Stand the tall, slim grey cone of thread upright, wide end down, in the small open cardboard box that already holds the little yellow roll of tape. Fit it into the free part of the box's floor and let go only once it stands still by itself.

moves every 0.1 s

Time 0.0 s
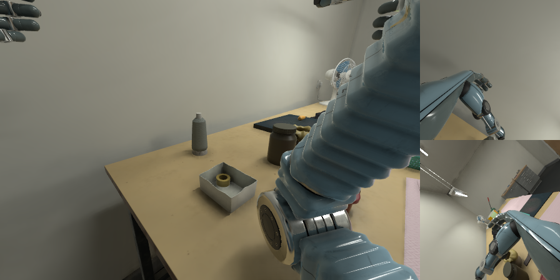C521 R555479325464495593593504536108t516523626i525655627m507655627r489656622l472656603e533550298 L448479313567498574574502433108t516477626i525345627m507345627r489344622l472344603e384518239

Lt500499500i500501500m500501500r500501500l500501501
L501502503500501501500t500498500
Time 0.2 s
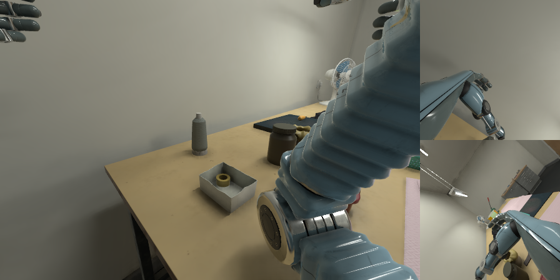C521 R555479325464495593593504536108t516523626i525655627m507655627r489656622l472656603e533550298 L448479313568498574574503432108t516477626i525345627m507345627r489345622l472345604e384518239

L503506509499502502500t500496501i500503501m500502500r500503500
R500500500 L505511519499504504500t500498500m500501500r500502500
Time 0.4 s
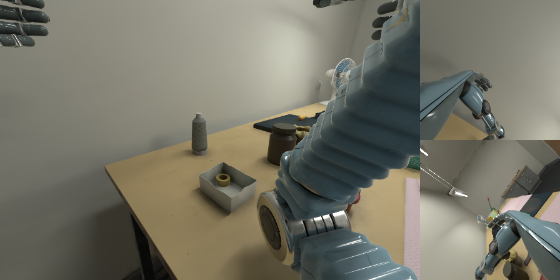C521 R555480325464495593593504536108t516523626i525655627m507655627r489656622l472656603e533550298 L449481316569500572572504431108t516474627i525347628m507346627r489346622l472345604e383519239

L507516528498506506500t500495501i500505501m500503500r500503500l500501501
L508521537497508507500t500499500i500501500m500501500
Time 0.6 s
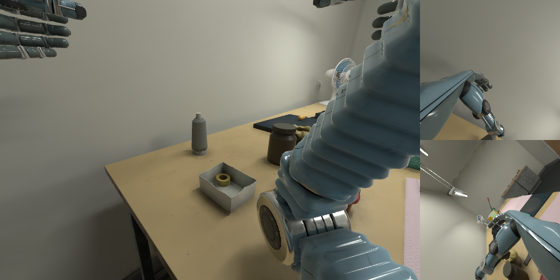C521 R554480325464495593593504536108t516523626i525655627m507655627r489656622l472656603e533550298 L451485323573505568568506427107t516472627i525349628m507348627r489348622l472346604e383520240

L509524543497509509500t500494501i500504501m500504501r500503500l500502502
L509526546497509510500t500497500i500503500m500504500
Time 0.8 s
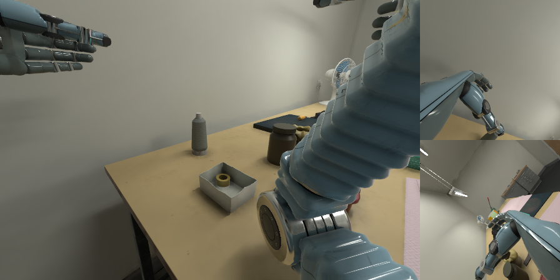C521 R554480325464495593593504536108t516523626i525655627m507655627r489656622l472656603e533550298 L453491333577512563562509422104t516470627i525351629m506349628r489349622l472347605e383520240

L509526546497510510500t500499499i500499499m500501500
R501499499 L509525547497510510500t500500499i500498499r500502500l500501501
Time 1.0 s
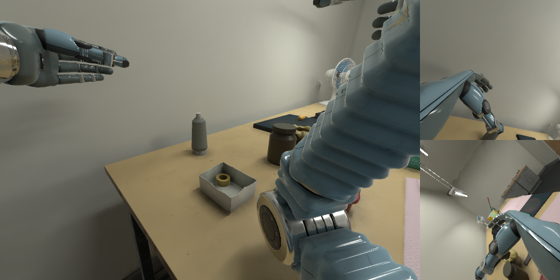C521 R555480325464495593593504536108t516523626i525655627m507655627r489656622l472656603e533550298 L455497343581520556555511417102t516469627i525351628m506350627r489350622l472347606e384519241

L508525547497509509500t500501500i500499499m500501500r500501500
L509525547497509509500t500499501m500501500r500502500l500502500
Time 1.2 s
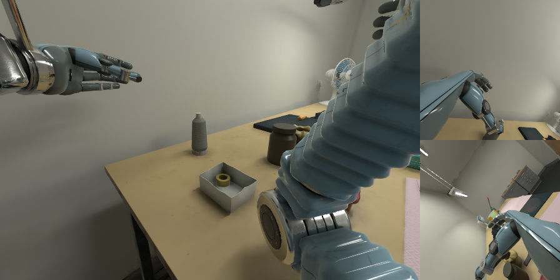C521 R555479325464495593593504536108t516523626i525655627m507655627r489656622l472656603e533550298 L457503353583527549548513413103t516470627i525350628m506351627r489351622l472348606e387513243

L509526547497509510500t500494501i500503501m500502500r500503500l500503500
L510526547497509510500t500499502i500504500m500504500
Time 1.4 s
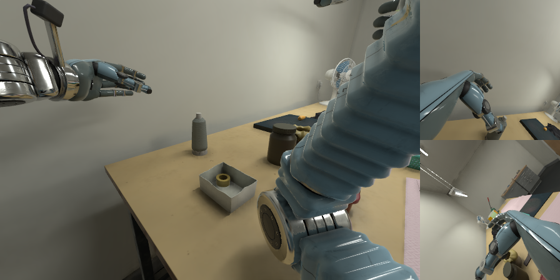C521 R555479325464495593593504536108t516523626i525655627m507655627r489656622l472656603e533550298 L459509364584534542539514409098t516467628i525352628m506351627r489353622l472351607e393506246

L511526547496509510500t500499500i500504500m500505500r500503500l500502499
R500500500 L512526546496508510500t500499498i500504499
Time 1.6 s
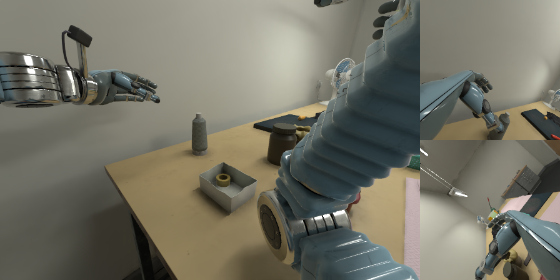C521 R555479325465495593593504536108t516523626i525655627m507655627r489656622l472656603e533550298 L462516374584542534531514406096t516468628i525355628m506355627r489354622l472352606e401500253

L513525545498508509500t500497500i500501500m500501500r500503500l500503500
L513520535499507507500t500491499i500504501m500502500
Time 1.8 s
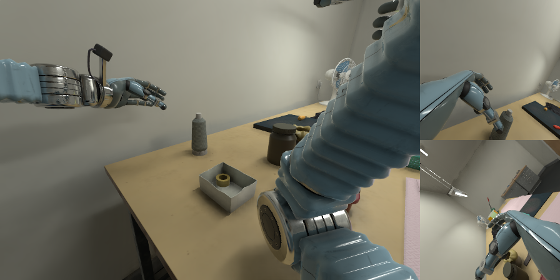C521 R555480325465495593593504536108t516523626i525655627m507655627r489656622l472656603e533550298 L465522383583548527523514404094t516466628i525356628m506356627r489356622l472354606e411498261

L509513520499504505500t500497501i500502501m500501500l500501500e517506520
L504505508t500495502i500506501m500503501e501509510
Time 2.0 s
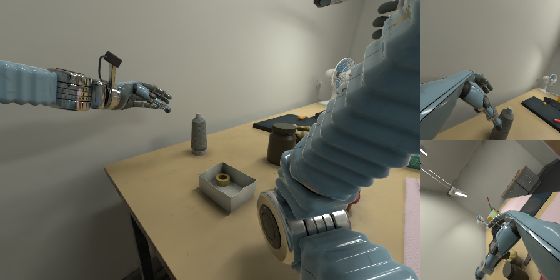C521 R555479325464495593593504536108t516523626i525655627m507655627r489656622l472656603e533550298 L466524386583551524520514403088t516462629i525358628m506357627r489357622l472354606e416498266

L500502504500499501500t500504499i500499499m500501500e499506506
R500500499 L501500502t500498499i500503500m500502500
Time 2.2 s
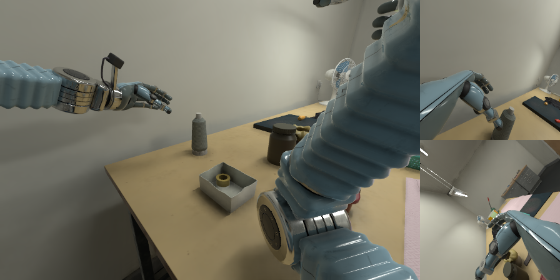C521 R554479325464495593593504536108t516523626i525655627m507655627r489656622l472656603e533550298 L466524387582551525521514403088t516464629i525359628m506358628r489357622l472354606e415500267

R501500499 Lt500503497i500498499m500499499
Lt500499500i500502500m500501500
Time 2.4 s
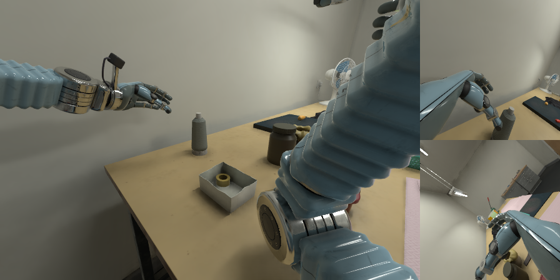C521 R555479325464495593593504536108t516523626i525655627m507655627r489656622l472656603e533550298 L466524387582551525521514403088t516464627i525360628m506358627r489357622l472354606e415500267

L500500499t500504499i500498499m500499500
Lt500500501i500501500m500501500
Lt500496500i500503501m500502500
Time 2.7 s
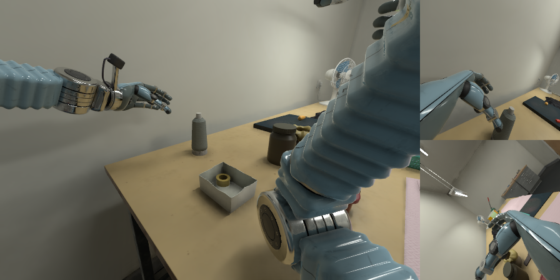C521 R555479325464495593593504536108t516523626i525655627m507655627r489656622l472656603e533550298 L466524387582551525521514403089t516464628i525360628m506358627r489357622l472354606e415500267

Li500505501m500503500
Lt500501499i500497500m500499500
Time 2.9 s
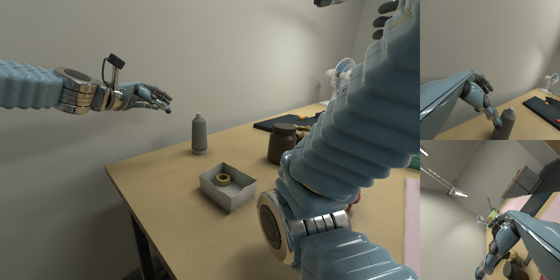C521 R555479325464495593593504536108t516523626i525655627m507655627r489656622l472656603e533550298 L466524387582551525521514403082t516461628i525363628m506360627r489357622l472354606e415500267

hold
hold
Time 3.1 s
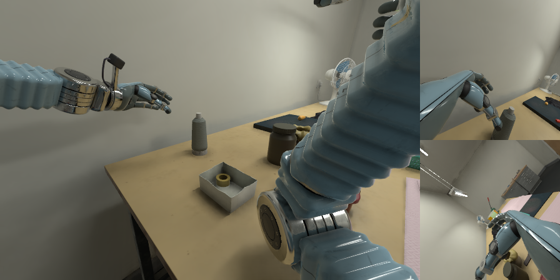C521 R555479325464495593593504536108t516523626i525655627m507655627r489656622l472656603e533550298 L466524387582551525521514403089t516464627i525358628m506358627r489357622l472354606e415500267

Li500499499
L501499499
hold
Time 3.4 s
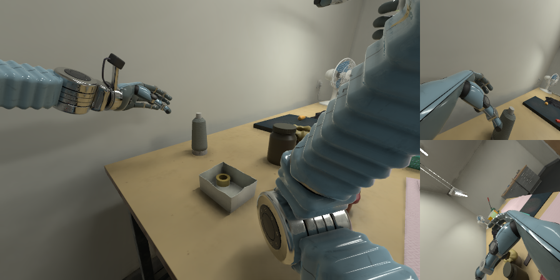C521 R555479325464495593593504536108t516523626i525655627m507655627r489656622l472656603e533550298 L467524387582551525521514403089t516464627i525358627m506358627r489357622l472354606e415500267

L500499499
L500499499
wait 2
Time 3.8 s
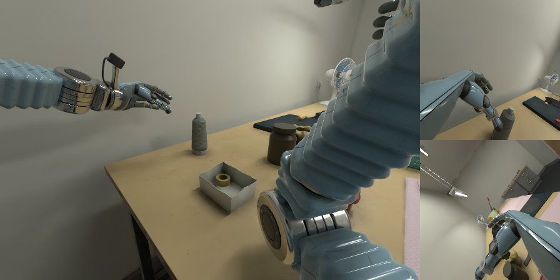C521 R555479325464495593593504536108t516523626i525655627m507655627r489656622l472656603e533550298 L467524386582551525521514403089t516464627i525358627m506358627r489357622l472354606e415500267

L499498499
L495495497501499500500
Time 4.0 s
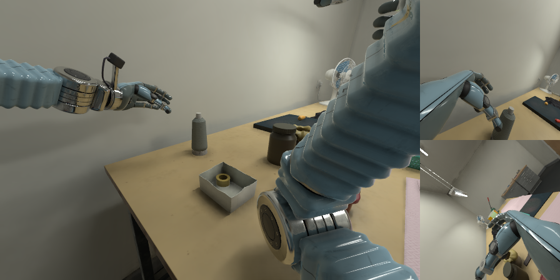C521 R555479325464495593593504536108t516523626i525655627m507655627r489656622l472656603e533550298 L466524386582551525521514403089t516464627i525358627m506358627r489357622l472354606e415500267

L489489494503498500500
L482483490506496500500
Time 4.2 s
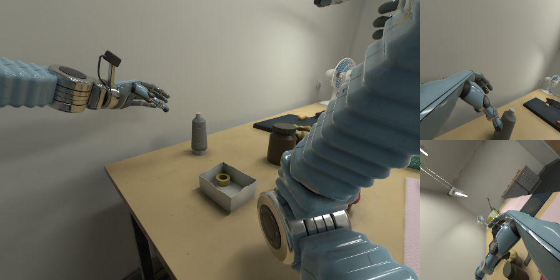C521 R555479325464495593593504536108t516523626i525655627m507655627r489656622l472656603e533550298 L464522385582551528522516404089t516464627i525358627m506358627r489357622l472354606e414499265

L476479485507495500500
L472478481507495500500
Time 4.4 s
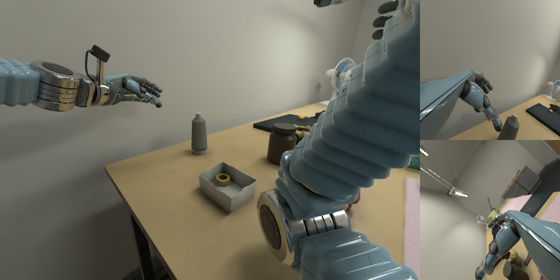C521 R555479325464495593593504536108t516523626i525655627m507655627r489656622l472656603e533550298 L459517383580549534527521406089t516464627i525358627m506358627r489357622l472354606e409499261

L471481477507494500500
L472486474507494500500e470510472
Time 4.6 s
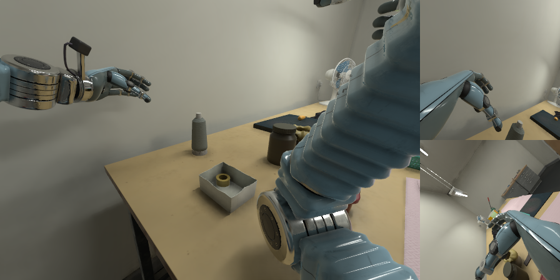C521 R555479325464495593593504536108t516523626i525655627m507655627r489656622l472656603e533550298 L452513378578547540531527409089t516464627i525358627m506358627r489357622l472354606e404499254

L477491472506495499500e468517474
L484499471503496498500e470521477
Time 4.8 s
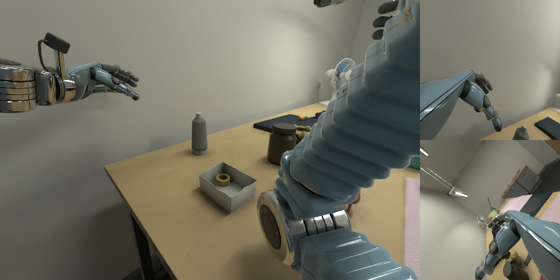C521 R555480325464495593593504536108t516523626i525655627m507655627r489656622l472656603e533550298 L447511372577544546536531412089t516464627i525358627m506358627r489357622l472354606e397503248

L494505471502498499500e473525481
L504511472501500499500e476530487
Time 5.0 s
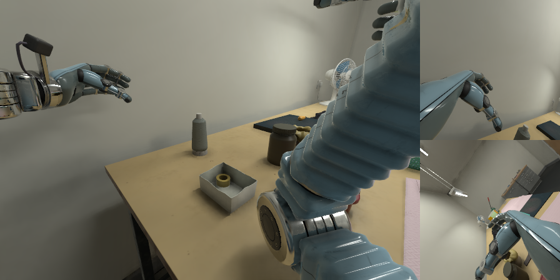C521 R555480325464495593593504536108t516523626i525655627m507655627r489656622l472656603e533551298 L445512366576543549538532413089t516464627i525358627m506358627r489357622l472354606e391508244

R500500500 L514515473500503499500
L521515474499505501500
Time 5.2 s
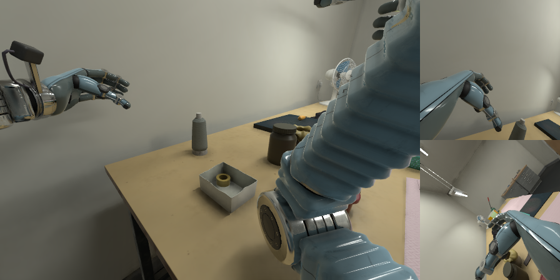C521 R555480325464495593593504536108t516523626i525655627m507655627r489656622l472656603e533550298 L447515360577542548537532413089t516464627i525358627m506358627r489357622l472354606e386516242

L525514477498506502500
L527513479498506502500
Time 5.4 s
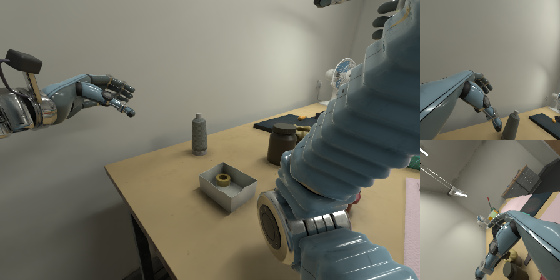C521 R555479325464495593593504536108t516523626i525655627m507655627r489656622l472656603e533550298 L453518354578543545534531411089t516464627i525358627m506358627r489357622l472354606e383522242

L524510482499506502500e496515504
L518506487499505501500e497513505
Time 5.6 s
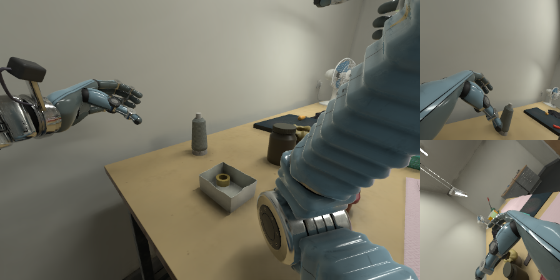C521 R555479325464495593593504536108t516523626i525655627m507655627r489656622l472656603e533550298 L458520350579545542530531410089t516464627i525358627m506358627r489357622l472354606e382525243

L511504493e498508504
hold
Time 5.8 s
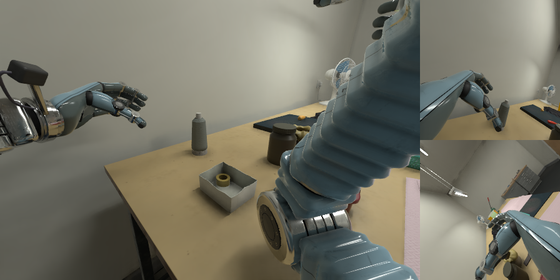C521 R555479325464495593593504536108t516523626i525655627m507655627r489656622l472656603e533550298 L461521348580545540528531409089t516464627i525358627m506358627r489357622l472354606e382527244

hold
hold
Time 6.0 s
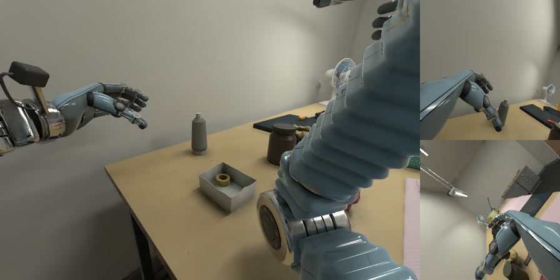C521 R554480325464495593593504536108t516523626i525655627m507655627r489656622l472656603e533550298 L461522348580545539528531409089t516464627i525358627m506358627r489357622l472354606e382527244

hold
hold
L499499501
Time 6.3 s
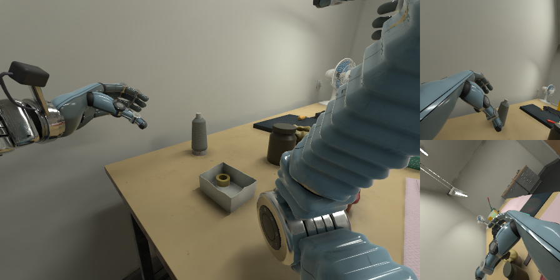C521 R554480325464495593593504536108t516523626i525655627m507655627r489656622l472656603e533550298 L461522348580545539528530409089t516464627i525358627m506358627r489357622l472354606e382527244

L495499504500499499500
L490500509499498498500e499508504
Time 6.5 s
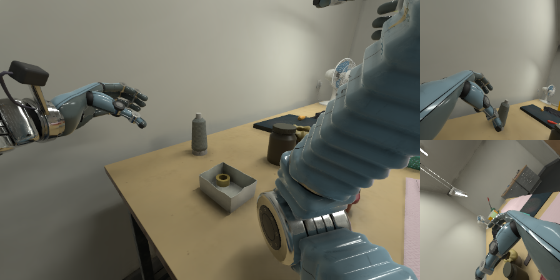C521 R554480325464495593593504536108t516523626i525655627m507655627r489656622l472656603e533550298 L460521349580545540528530409089t516464627i525358627m506358627r489357622l472354606e382527245

L486501514499497497500
L483503519498496496500
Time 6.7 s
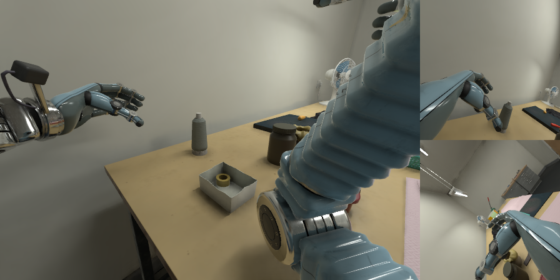C521 R554479325464495593593504536108t516523626i525655627m507655627r489656622l472656603e533550298 L457522352580543541531529409089t516464627i525358627m506358627r489357622l472354606e381529246

R501499499 L483505523497496495500
L484508526497496495500e502518517
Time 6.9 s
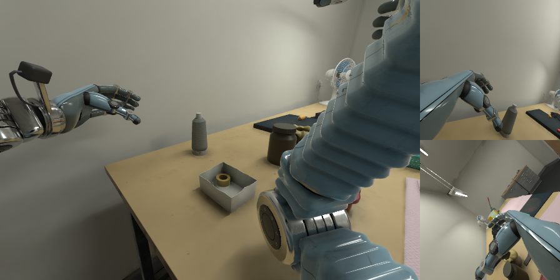C521 R555479325464495593593504536108t516523626i525655627m507655627r489656622l472656603e533550298 L453523358581541542534525410089t516464627i525358627m506358627r489357622l472354606e382533249

L488511529496497496500e505516521
L495513531495498496500e508514525
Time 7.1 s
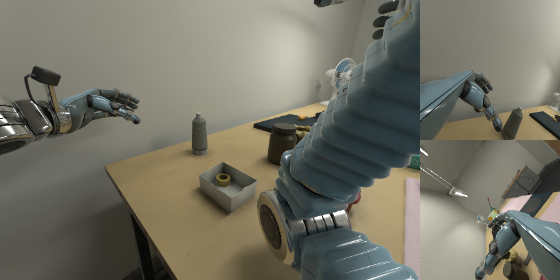C521 R555479325464495593593504536108t516523626i525655627m507655627r489656622l472656603e533550298 L450525364581540543537521410089t516464627i525358627m506358627r489357622l472354606e383536253

L503515533494498497500e512512530
L511516532494499499500e516509533
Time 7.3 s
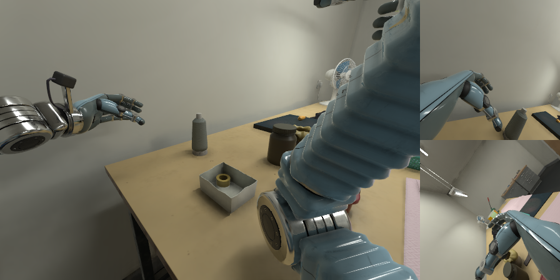C521 R555479325464495593593504536108t516523626i525655627m507655627r489656622l472656603e533550298 L451529372582540541538516409089t516464627i525358627m506358627r489357622l472354606e385539260

L518516531494501501500e517505531
R500499499 L524512529495502503500e520499531
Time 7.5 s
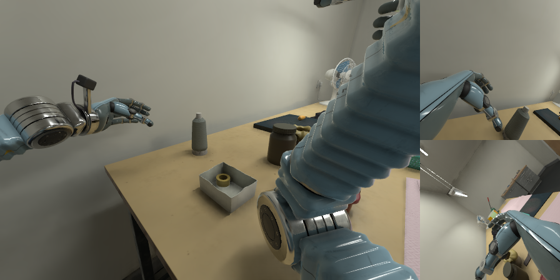C521 R555479325465495593593504536108t516523626i525655627m507655627r489656622l472656603e533550298 L454532378582542538537512408089t516464627i525358627m506358627r489357622l472354606e389540267

L529510527495503505500e523495531
L531507523496503506500e525491530
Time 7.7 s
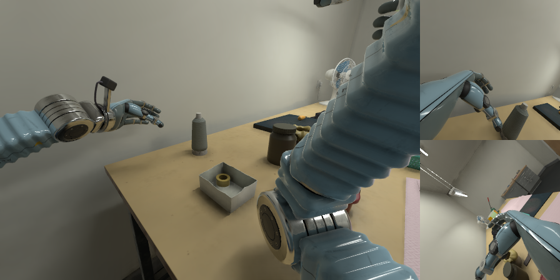C521 R555480325464495593593504536108t516523626i525655627m507655627r489656622l472656603e533550298 L461535385582546534534509406089t516464627i525358627m506358627r489357622l472354606e394539274

L530503519497502507500e523488524
L527500516499502508500e522485520
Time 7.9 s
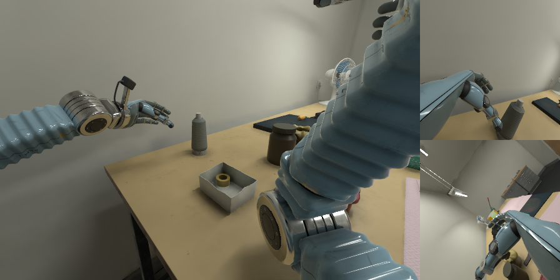C521 R555480325464495593593504536108t516523626i525655627m507655627r489656622l472656603e533550298 L467537389580551531531508405089t516464627i525358627m506358627r489357622l472354606e399536280

L524497512500502508500e519485515
L519496509500501507500e517488513
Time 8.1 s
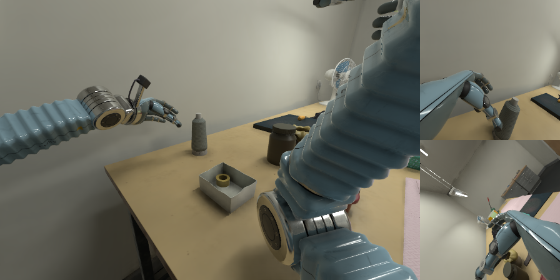C521 R555480325464495593593504536108t516523626i525655627m507655627r489656622l472656603e533550298 L473536392577556529529510405089t516464627i525358627m506358627r489357622l472354606e404533283

L514496507500501506500e514490510
L510496504500501504500e509491505
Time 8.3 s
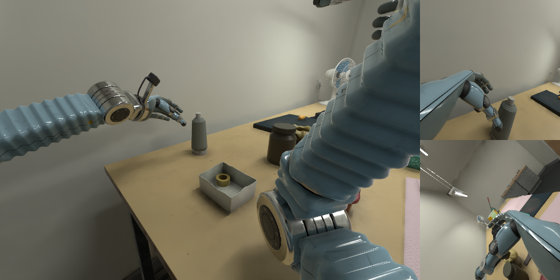C521 R554480325464495593593504536108t516523626i525655627m507655627r489656622l472656603e533550298 L476536394575560528528511404089t516464627i525358627m506358627r489357622l472354606e407531286

L506497501
hold
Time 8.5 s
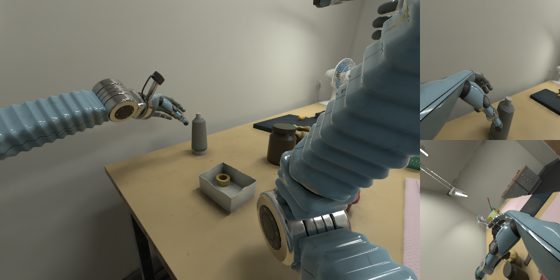C521 R555480325464495593593504536108t516523626i525655627m507655627r489656622l472656603e533550298 L477535394574561528527511404089t516464627i525358627m506358627r489357622l472354606e408530286

hold
hold
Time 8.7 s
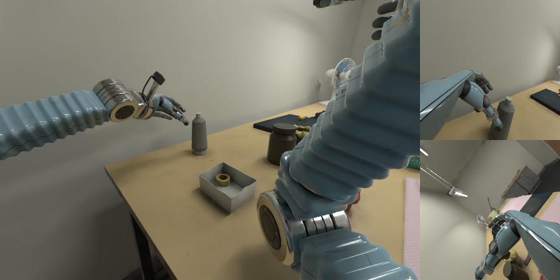C521 R555480325464495593593504536108t516523626i525655627m507655627r489656622l472656603e533550298 L477536394574561528527511404089t516464627i525358627m506358627r489357622l472354606e408530286

L505503501t500499500i500502500m500502500r500502500l500502500
L511510504m500501500r500507500l500506500
